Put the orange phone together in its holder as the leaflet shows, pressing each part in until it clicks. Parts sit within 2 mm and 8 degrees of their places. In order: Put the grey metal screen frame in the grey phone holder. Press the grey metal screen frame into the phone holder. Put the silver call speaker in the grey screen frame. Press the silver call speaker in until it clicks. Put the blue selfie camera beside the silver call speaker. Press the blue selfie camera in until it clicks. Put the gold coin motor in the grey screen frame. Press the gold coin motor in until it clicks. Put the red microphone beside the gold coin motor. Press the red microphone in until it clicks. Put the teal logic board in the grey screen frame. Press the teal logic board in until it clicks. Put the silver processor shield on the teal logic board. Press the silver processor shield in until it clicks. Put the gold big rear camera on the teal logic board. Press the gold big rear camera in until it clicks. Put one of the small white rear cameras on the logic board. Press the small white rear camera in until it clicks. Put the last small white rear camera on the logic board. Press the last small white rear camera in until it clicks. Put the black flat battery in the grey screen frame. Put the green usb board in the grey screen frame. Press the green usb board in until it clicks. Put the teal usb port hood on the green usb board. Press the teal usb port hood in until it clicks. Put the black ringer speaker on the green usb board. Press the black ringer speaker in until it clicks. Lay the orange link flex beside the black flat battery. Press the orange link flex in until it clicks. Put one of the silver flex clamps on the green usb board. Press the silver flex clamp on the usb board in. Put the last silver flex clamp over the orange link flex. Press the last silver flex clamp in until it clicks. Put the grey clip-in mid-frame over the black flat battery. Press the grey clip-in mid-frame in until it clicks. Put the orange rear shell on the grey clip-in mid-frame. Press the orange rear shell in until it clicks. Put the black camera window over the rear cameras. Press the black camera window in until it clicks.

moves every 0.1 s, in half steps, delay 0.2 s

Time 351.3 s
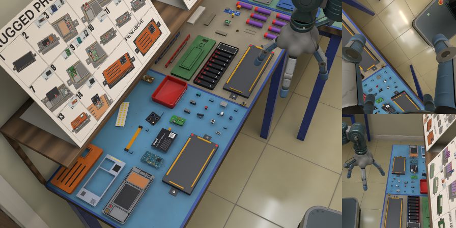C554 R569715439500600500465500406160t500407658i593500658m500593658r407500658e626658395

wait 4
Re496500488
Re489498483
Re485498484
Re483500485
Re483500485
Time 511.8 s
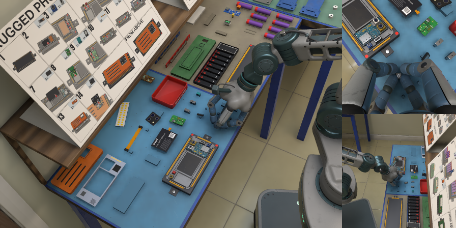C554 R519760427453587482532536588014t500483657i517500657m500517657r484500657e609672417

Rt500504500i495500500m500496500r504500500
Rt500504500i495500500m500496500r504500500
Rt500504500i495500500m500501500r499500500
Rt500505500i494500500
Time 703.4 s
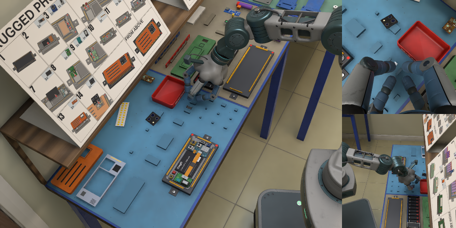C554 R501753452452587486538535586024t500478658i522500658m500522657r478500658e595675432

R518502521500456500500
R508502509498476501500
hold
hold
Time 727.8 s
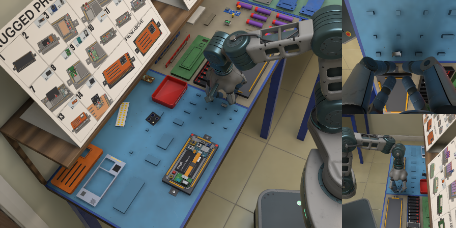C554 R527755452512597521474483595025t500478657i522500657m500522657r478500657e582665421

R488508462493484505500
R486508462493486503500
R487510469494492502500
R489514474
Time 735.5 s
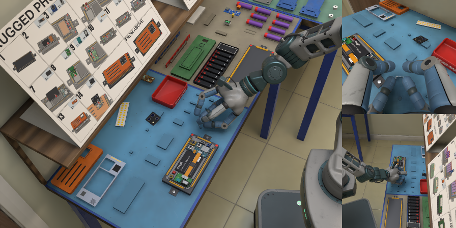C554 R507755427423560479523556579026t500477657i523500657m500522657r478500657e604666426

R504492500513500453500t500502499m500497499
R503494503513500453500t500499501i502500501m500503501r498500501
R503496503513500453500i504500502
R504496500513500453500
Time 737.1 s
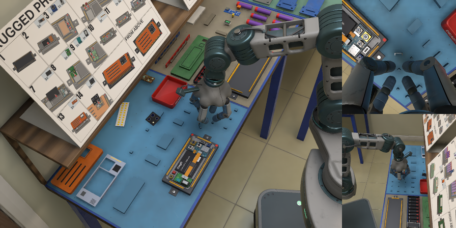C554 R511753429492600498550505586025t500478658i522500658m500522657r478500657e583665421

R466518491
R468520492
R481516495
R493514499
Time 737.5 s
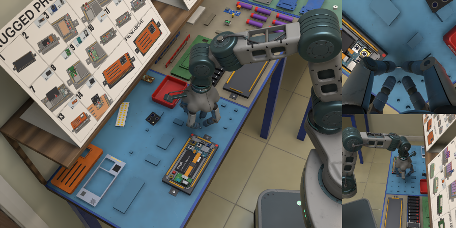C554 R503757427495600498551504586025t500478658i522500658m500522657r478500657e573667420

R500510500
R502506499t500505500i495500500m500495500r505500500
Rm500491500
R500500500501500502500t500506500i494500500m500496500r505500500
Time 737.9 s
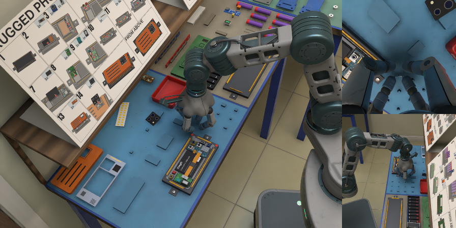C554 R500760426495600499551504586025t500478658i522500658m500522657r478500657e570668420

Rt500506500i494500500m500498500
R500500500500500500500t500501499i499500499m500498499
Rt500502498i496500497m500493497r507500497
Rt500502498i496500497m500492497r508500496
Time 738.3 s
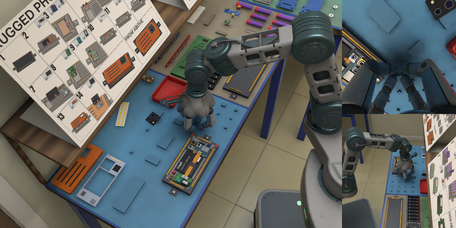C554 R500760426494600499551504586014t500484658i516500658m500518658r481500658e570668420

Rt500502499
hold
hold
R501498502500500504500
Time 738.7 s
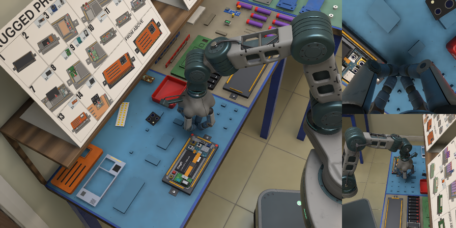C554 R500760426495600499551504586012t500487656i512500655m500518658r481500658e570668420

R503496501497500512500
R507494501494500522500
R512494502492500532500
R512494503490500539500
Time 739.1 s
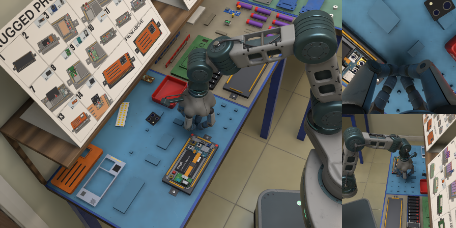C554 R500760426491600498551507586012t500487656i512500655m500518658r481500658e573668421

R512494503489500540500
R512498503489498540500
R512500503489498541500
R514500503489500541500
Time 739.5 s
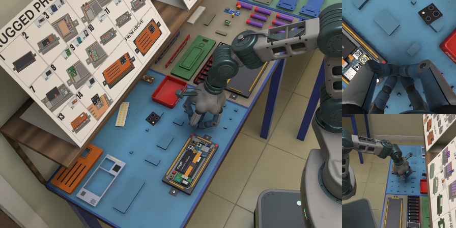C554 R502759427465593492547525585012t500487656i512500655m500518658r481500658e588665422

R513500501487500542500e544504512
R512504502487498542500e529510518
R512506503489498541500
R510506504490500537500
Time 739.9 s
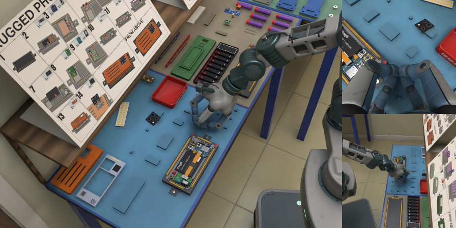C554 R503758427439578485536544582011t500487656i512500655m500517658r481500658e599665424

R509506505492500532500
R506506504493500520500
R503504501496500510500
R504504498
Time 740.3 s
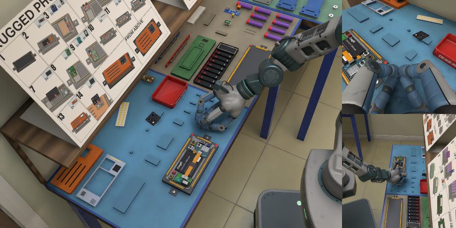C554 R505759428420557480522558579011t500487656i512500655m500517658r481500658e600668429

hold
R503504501
R503502501r507500497
R503498501t500497501i503500501m500497498r503500498
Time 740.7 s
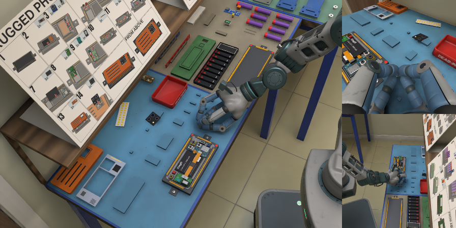C554 R506759428418553479519560578011t500487656i512500655m500517658r481500658e599669431

R500494500t500491501i510500502m500504499r497500499
R500492500t500487501i514500502m500510499r492500499
R500490500t500489501i512500502m500510500r491500500
R500486500r494500501
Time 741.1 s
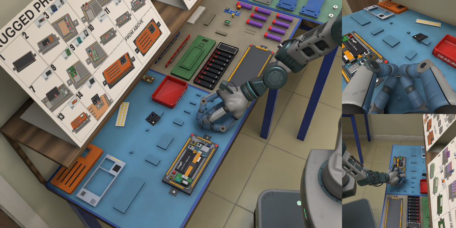C554 R506759428418553479519560578015t500483657i515500656m500518658r481500657e599669431

R500482500501500497500t500501500i501500500m500500501r501500500
R507484501503500488500t500504499i494500498m500493498r506500498
R515486505507500475500t500504500i496500500m500495500r505500500
R519488505508500468500t500501500i497500499m500497499r503500499
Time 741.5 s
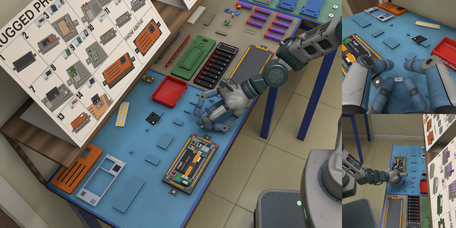C554 R506756428418554479520560578034t500473657i526500658m500527658r474500658e602668429

R519490505508500468500t500503499i495500498m500495498r505500498
R519490505508500468500t500501500i499500500m500499500r501500500
R519490505508500468500t500503499i496500499m500495498r504500499
R519490505508500468500i497500499
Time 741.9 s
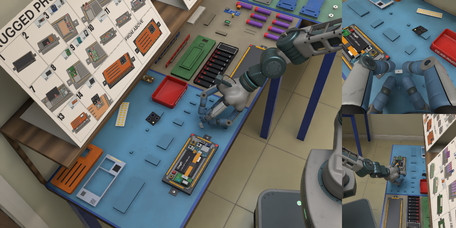C554 R511754429431570483531550581024t500477657i521500656m500521657r479500656e608664423

R518490506508500468500t500500501i501500500m500500501r499500500
R510494502505500481500i504500502m500505502r496500502
R504498500i504500502m500505502
hold
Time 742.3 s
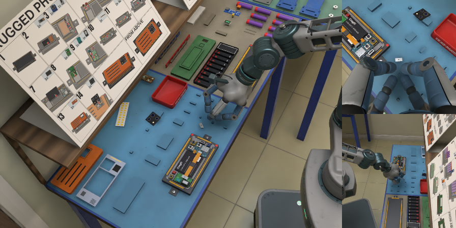C554 R515752430449585487541537583018t500480656i518500655m500517655r482500655e609663421

R500500500
R493502499
R466512493500492500500
R442524486500486500500
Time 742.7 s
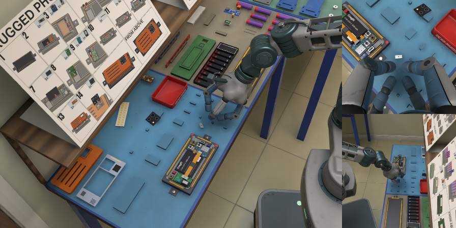C554 R516752430451586488542536584024t500478658i522500657m500522657r478500657e609663421

R439530485502490499500
R458528487500496500500
R481520491
R495514498
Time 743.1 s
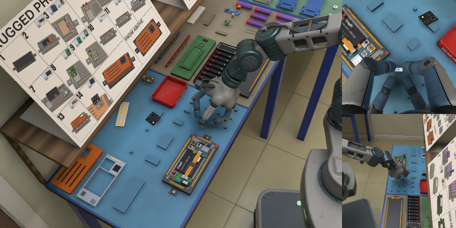C554 R506756428453587485537535586024t500478658i522500657m500522657r478500657e598664424

R500508500
R500506500t500505500i495500500m500496500r505500500
hold
Rt500505500i495500500m500495500r505500500
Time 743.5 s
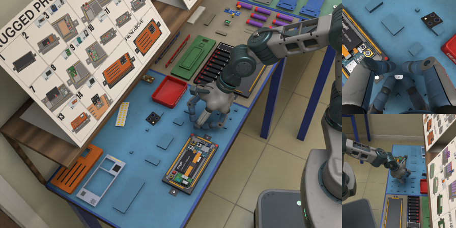C554 R504760427453587484536536586024t500478658i522500657m500522657r478500657e594665424

Rt500505500i495500500m500495500r505500500
Rt500504500i495500500m500500499r501500500
R500502500t500502498i497500498m500496497r505500497
Rr505500497
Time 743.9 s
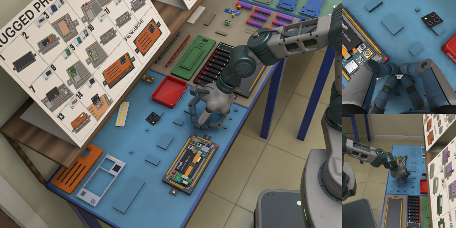C554 R504760427453587484536536586015t500485658i516500657m500519658r482500658e594665424

Rm500495498
hold
hold
R500496500
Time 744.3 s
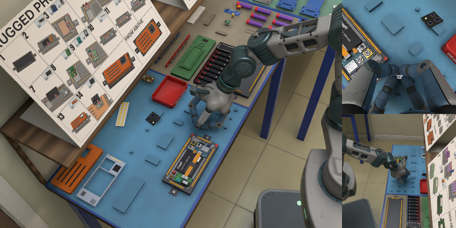C554 R504760427453587484536536586013t500487656i513500656m500519657r482500658e593665424

R503492501
R510480502t500500501
R525468509
R553466519
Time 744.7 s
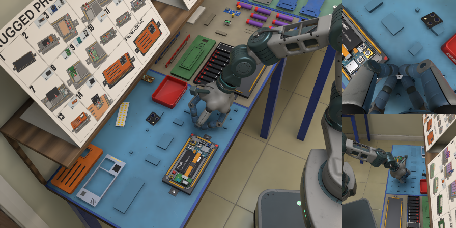C554 R504760427453587484536536586013t500487656i513500655m500519657r482500658e594665424

R571470524
R550482516
R518496506
hold
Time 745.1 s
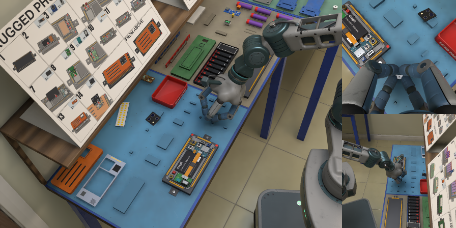C554 R514753430452586484536535586013t500487657i513500655m500519658r482500658e606663422

R500500500
hold
R495496487502492499500
R484490468502478499500
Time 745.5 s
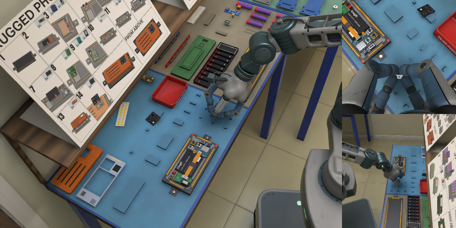C554 R517752431452587484536536586013t500487657i513500655m500519658r482500658e608663422

R472486440500462500500
R463486418500446500500
R455492404500438500500
R453502400499436498500e415518514
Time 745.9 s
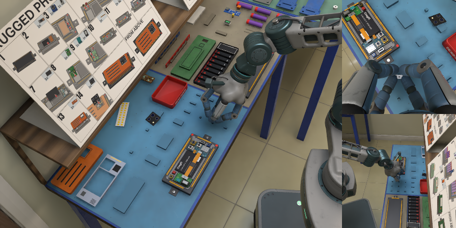C554 R514750424456587478522535591013t500487657i513500655m500519658r482500658e604663422

R461512412497444499500e416520512
R474520439498458501500
R483518464498474501500
R494510485
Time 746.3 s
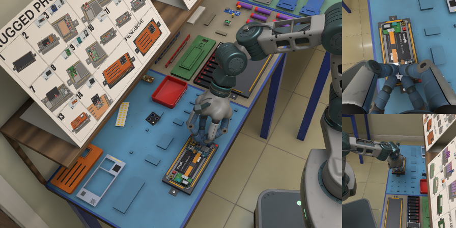C554 R505750403471587461480535592013t500487657i513500655m500519658r482500658e587666424

hold
hold
R500504500
R500510500
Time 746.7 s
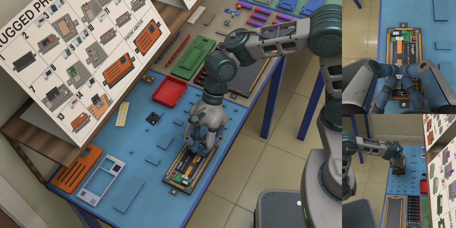C554 R503753398475587457470535588013t500487657i513500655m500519658r482500658e582668425

R500510500
R500508500
R500506500
R500504500
